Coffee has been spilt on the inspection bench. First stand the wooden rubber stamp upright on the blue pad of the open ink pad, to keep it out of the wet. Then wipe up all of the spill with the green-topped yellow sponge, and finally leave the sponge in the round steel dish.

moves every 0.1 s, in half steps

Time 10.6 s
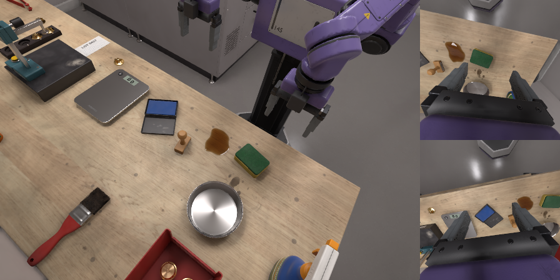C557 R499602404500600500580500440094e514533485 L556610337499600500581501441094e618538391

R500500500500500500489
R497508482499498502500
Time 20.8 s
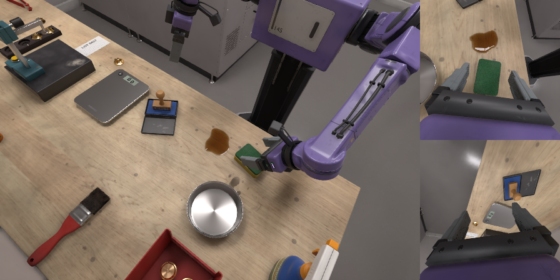C557 R481614409476597502496501400094e532530477 L543643335456576548574500567088e615563366

hold
L500522500
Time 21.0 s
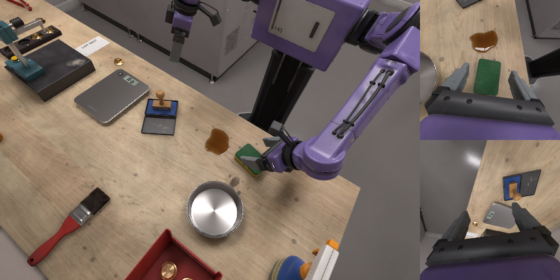C557 R481614409476597502496501400094e532530477 L543643335456576548574500567088e615563366

L499544502
L499560502
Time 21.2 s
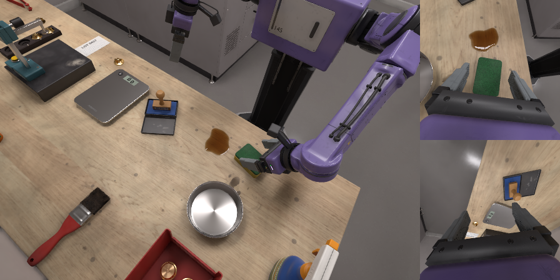C557 R481614409476597501496500400094e532530477 L543647335456576548574500567088e614564365

L496560502502500501492
L498550503
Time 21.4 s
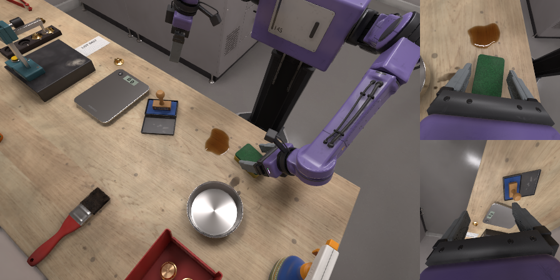C557 R481614409476597502496501400094e532530477 L542652336456575549575500567080e613567364

L498538503
L499522502
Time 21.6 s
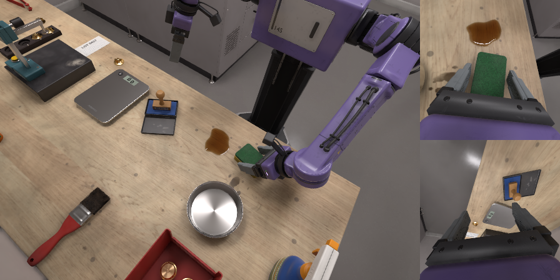C557 R481614409476597502496501400094e532530477 L542655336456575549575500567080e613569363

hold
hold
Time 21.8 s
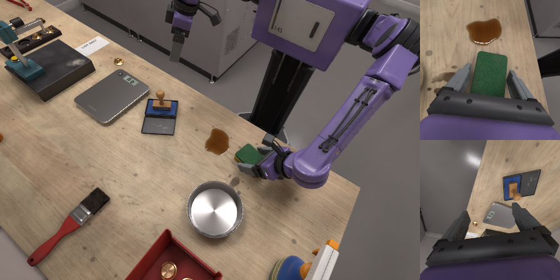C557 R481614409476597502496501400094e532530477 L542656336456575549574500567080e612570363

L500502500498500499460
L500500500500500500460
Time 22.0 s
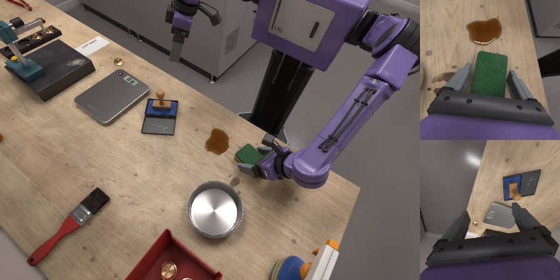C557 R481614409476597502496501400094e532530477 L542656336456575549574500567066e612570363

L500500500500500500460
hold
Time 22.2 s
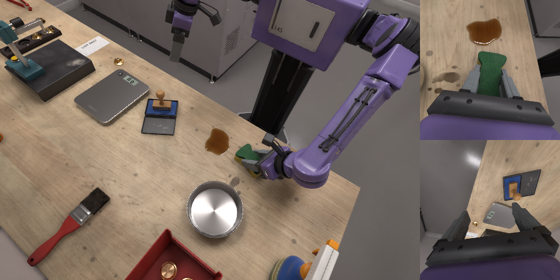C557 R481614409476597501496500400094e532530477 L542656336456575549574500567043e612570363

hold
L500502500500500500496
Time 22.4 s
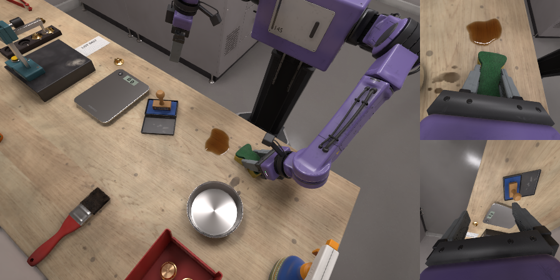C557 R481614409476597501496500400094e532530477 L542656336456575549574500567042e612570363

hold
hold
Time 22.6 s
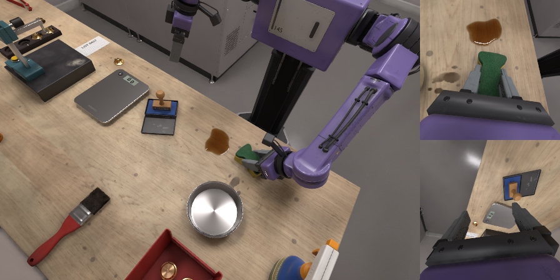C557 R481614409476597501496501400094e532530477 L542656336456575549574500567041e612570363

hold
hold
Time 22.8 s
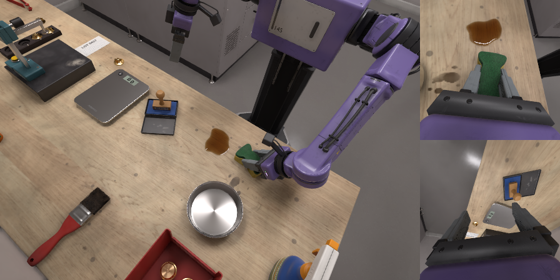C557 R481614409476597501496501400094e532530477 L542656336456575549574500567041e612570363

hold
L497472501500496500500
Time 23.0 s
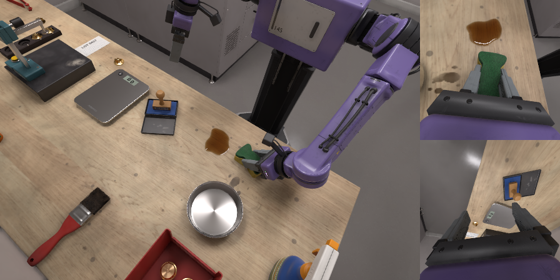C557 R481614409476597502496501400094e532530477 L542656336456575549574500567041e612570363

L489442503498490499500
L462424512498478499500
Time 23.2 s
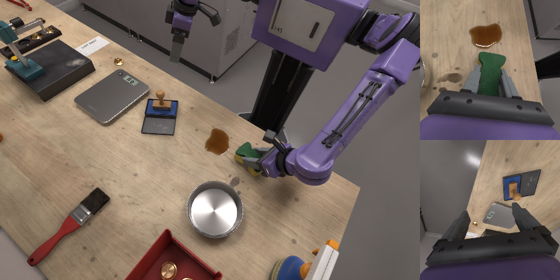C557 R481614409476597502496501400094e532530477 L541651336454576547572500569041e613567364

L434432524500466500500e485446545
L412456529500456500500
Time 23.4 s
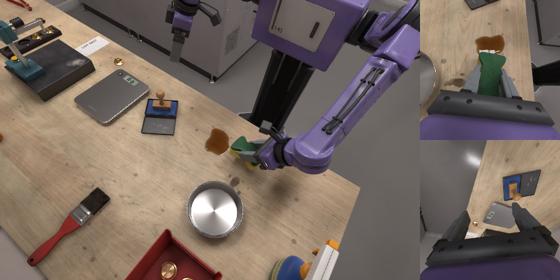C557 R482614409476597502496501400094e532530477 L535645338450576542565500576040e613562367

L403484530500452500500
L400510531500452500500
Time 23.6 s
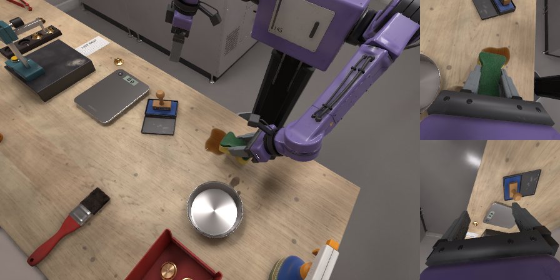C557 R481614409476597502496501400094e532530477 L527644340445576535553500585040e609560371

L404528531500454500500
L431544521500466500500
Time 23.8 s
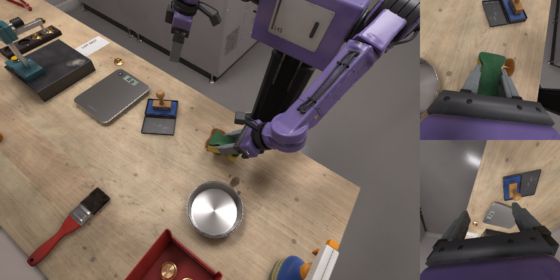C557 R481614409476597502496501400094e532530477 L519646343441576527542500591040e605560374

L461550511499478502500
L485540502
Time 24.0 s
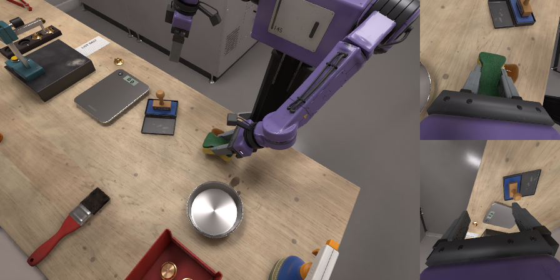C557 R481614409476597501496500400094e532530477 L516650344439576524537500593040e602561375

L496522500
L500508500500498500500
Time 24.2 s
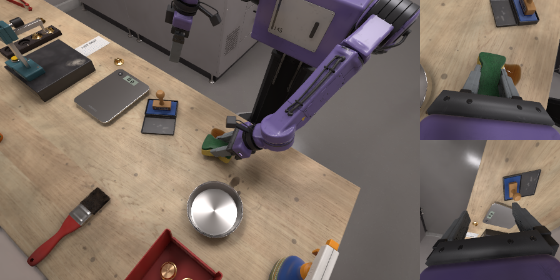C557 R481614409476597502496501400094e532530477 L515652343439576523536500593040e602562375

hold
hold
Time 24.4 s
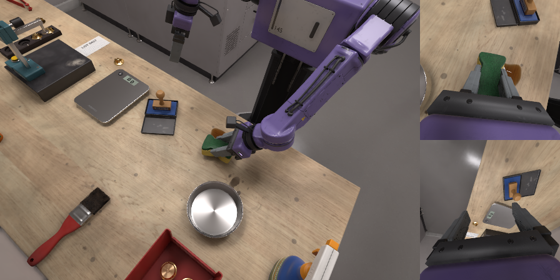C557 R481614409476597502496501400094e532530477 L515652343439576523535500594040e602563375

hold
L501518503
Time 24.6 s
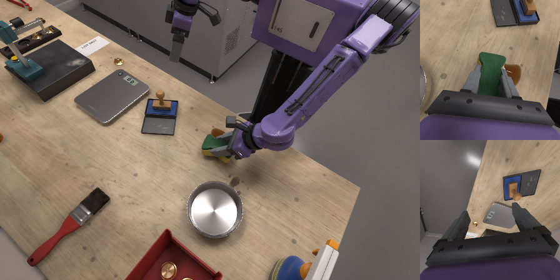C557 R481614409476597501496501400094e532530477 L515652344439576523535500594040e602562375

L502532508
L511532525
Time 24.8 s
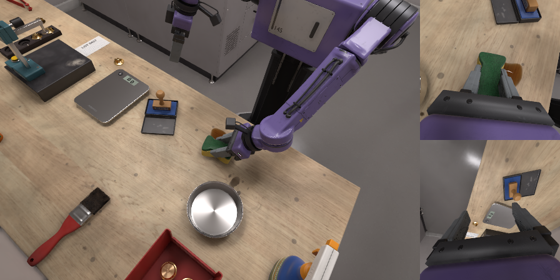C557 R481614409476597502496501400094e532530477 L516655344439576523535500594041e601564374

L519520542
L526510558
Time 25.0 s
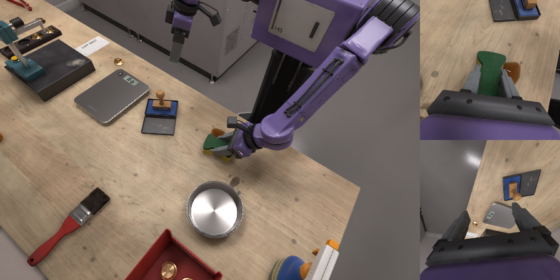C557 R481614409476597502496501400094e532530477 L517656346438575523535501594041e602562374

L528506566e514464515
L530504567e516464516
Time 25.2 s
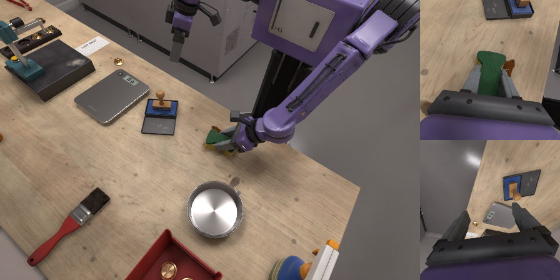C557 R481614409476597502496501400094e532530477 L519656353438575522535501594041e604559376

L530504567e516468516
L523504567e515472514
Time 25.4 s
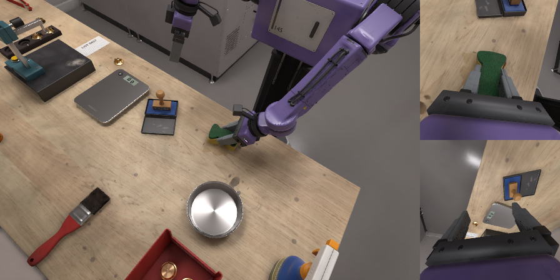C557 R481614409476597502496501400094e532530477 L521656356438575522535501594041e605556377

L514504562e509480512
L493504543e493494512
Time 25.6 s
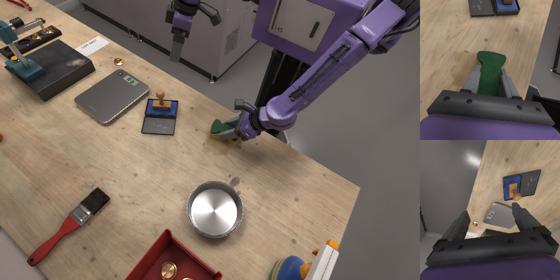C557 R481614409476597502496501400094e532530477 L522656362438575522535501594041e607554378

L473504514e478510510
L464504483e472522504
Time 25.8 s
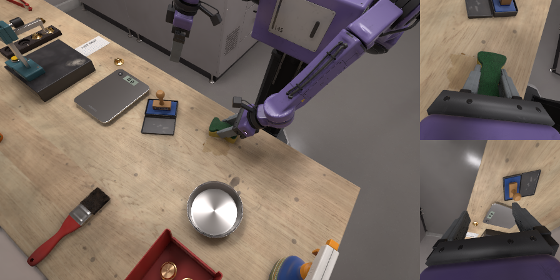C557 R482614409476597501496500400094e532530477 L520656363439576522535501594041e606554379

L465504460e473530495
L469504444e477534491
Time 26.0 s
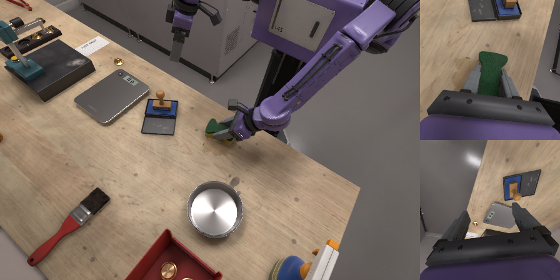C557 R481614409476597501496500400094e532530477 L518656360439576523536500593041e603556379

L471502436e479536488
L473502432e479540485
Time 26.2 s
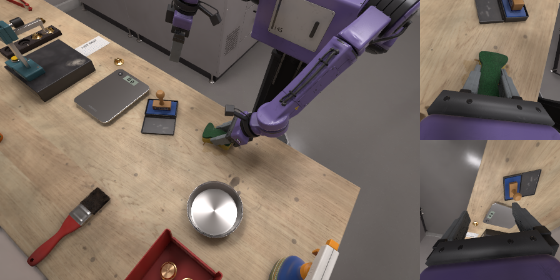C557 R481614409476597501496500400094e532530477 L515656355439576524536500593041e602559378

L473502432e480542483
L472504434e480546483
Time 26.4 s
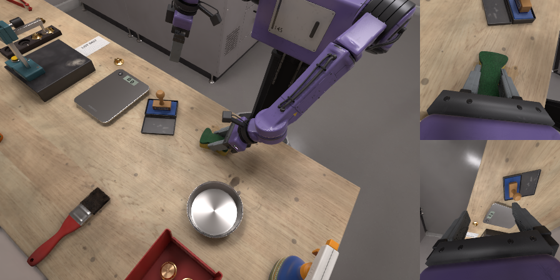C557 R481614409476597501496500400094e532530477 L513656350439576524536500593041e600562377

L473502437
L476492443
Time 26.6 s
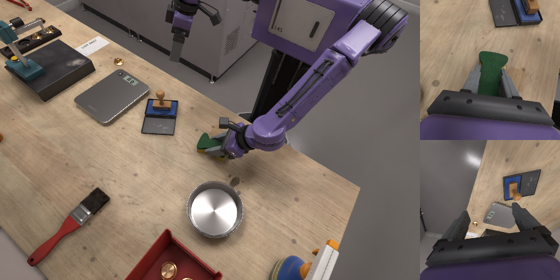C557 R481614409476597501496500400094e532530477 L511656345439576524536500593041e599566375

L481476451
L484460460
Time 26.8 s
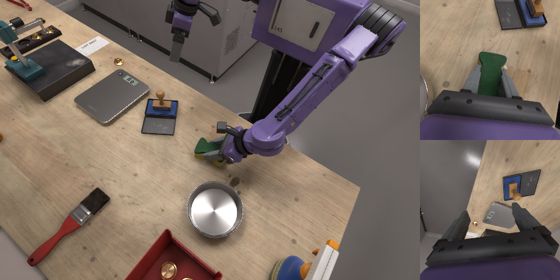C557 R481614409476597501496500400094e532530477 L510655341439576524536500593041e598569374

L488448474
L493458484
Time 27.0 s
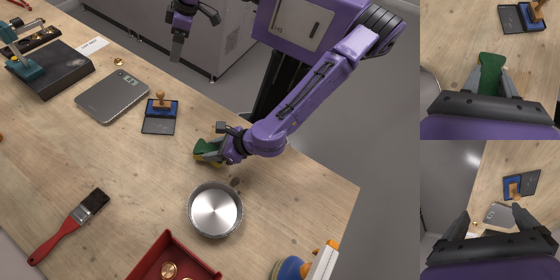C557 R481614409476597502496501400094e532530477 L509651339439576523536500593040e598569374

hold
hold
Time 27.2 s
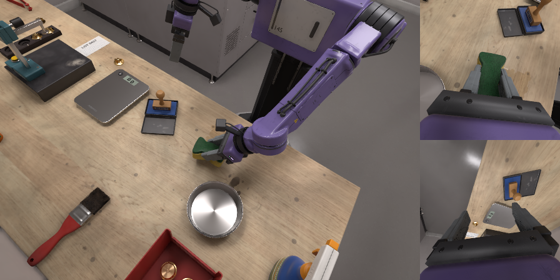C557 R481614409476597501496500400094e532530477 L508648338439576523535500594040e598568374

hold
hold
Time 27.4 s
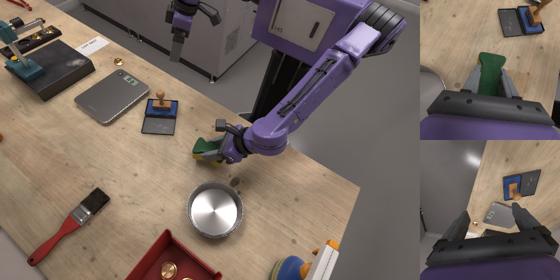C557 R481614409476597502496501400094e532530477 L508648338439576523535500594040e598568374

L500498500
L500482493500494500500
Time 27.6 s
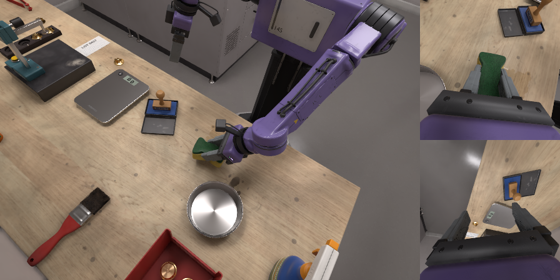C557 R481614409476597502496501400094e532530477 L508648338439576523535500594040e598568374

L501456475500484500500
L502442454500472500500
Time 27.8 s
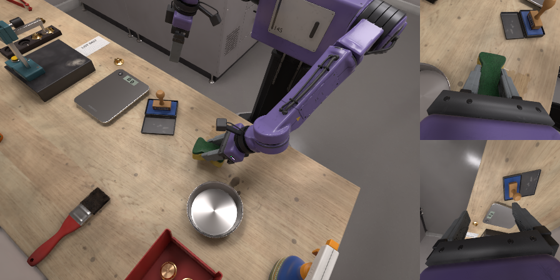C557 R481614409476597502496501400094e532530477 L508644335438576520531500595040e598567375

L503450437500464500500
L504466428500458500500
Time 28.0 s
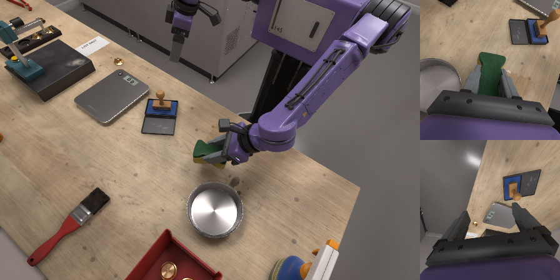C557 R481614409476597501496500400094e532530477 L509640330436576513520500598040e599565376

L503480425499456502500
L500486426499454502500
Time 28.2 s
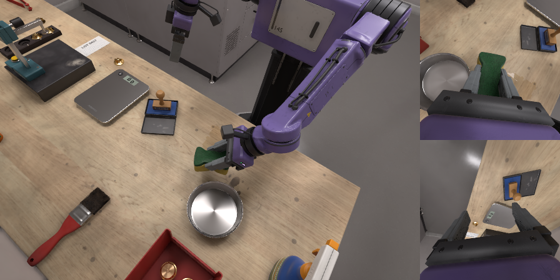C557 R481614409476597502496501400094e532530477 L509639324435576505507500600040e599564376

L502490427499454502500
L504490428500454500500
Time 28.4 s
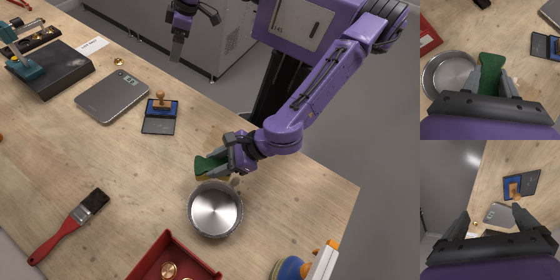C557 R481614409476597502496501400094e532530477 L509638317434575496494500600040e599564377

L505490430500456500500
L506488429500456500500
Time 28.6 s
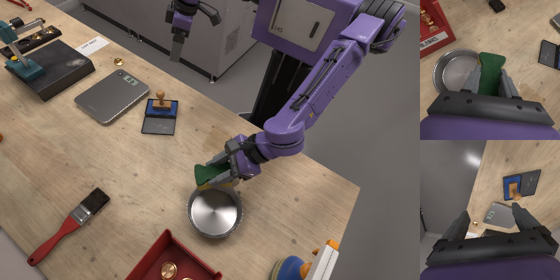C557 R481614409476597501496501400094e532530477 L510637312436576488481500598040e597565377

L508490425500454500500
L508490421500454500500
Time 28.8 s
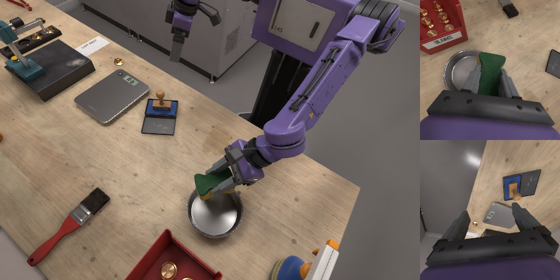C557 R481614409476597502496501400094e532530477 L511636305438576480469499595040e596567377

L510494417498454499500
L511504427497462501500
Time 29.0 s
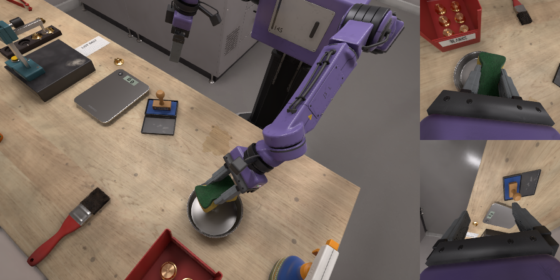C557 R481614409476597501496500400094e532530477 L511636300440576474459499591040e594570377

L509524450497472501500
L507532474500484500500
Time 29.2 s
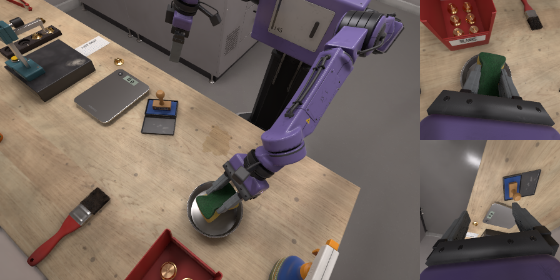C557 R481614409476597502496501400094e532530477 L513638294443575467450500586040e593573377

L504524489500492500500
hold
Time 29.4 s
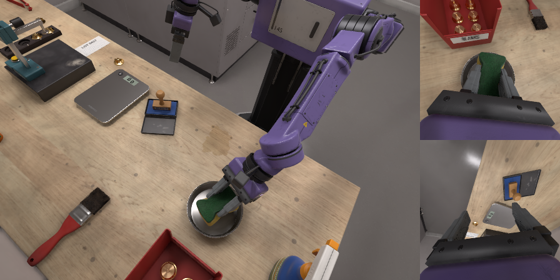C557 R481614409476597502496501400094e532530477 L513640293444576466448500585040e593575376

hold
hold
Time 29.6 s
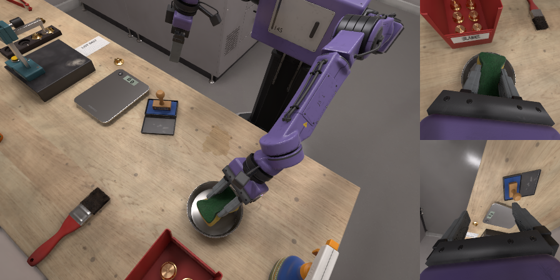C557 R481614409476597502496501400094e532530477 L513640293444576466448500585040e592575376

L500528500
L502554501
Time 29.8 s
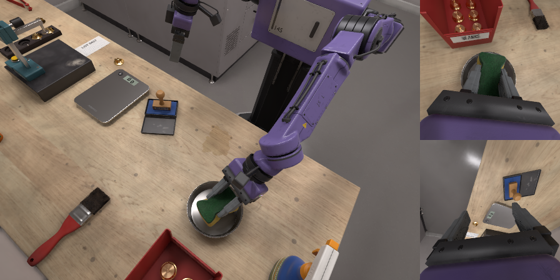C557 R481614409476597501496500400094e532530477 L513640293444575466448500585040e592575376

L501570503
L502560501
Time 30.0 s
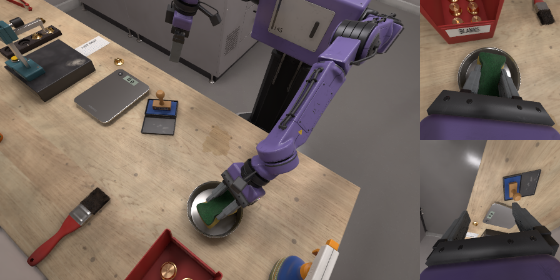C557 R481614409476597502496501400094e532530477 L513648294444576466448500585040e592578375

L501540503
hold
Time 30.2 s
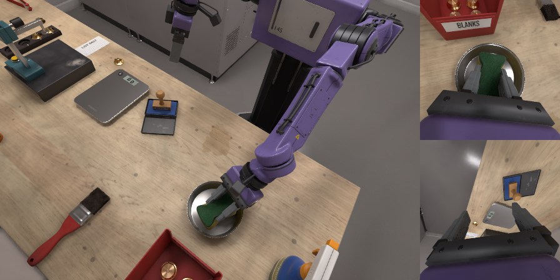C557 R481614409476597502496501400094e532530477 L513651293444576466448500585040e592580375

L501506503
hold
